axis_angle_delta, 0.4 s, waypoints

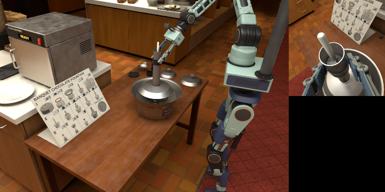R 481 101 371, 44 56 -71, 79 -62 0, 52. Base. Camera 151 1313 923, 27 -80 -54, -95 -33 1

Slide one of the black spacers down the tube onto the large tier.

position: 0.0 0.0 -1.0; gripper: 3.8
base: 0.0 0.0 0.0
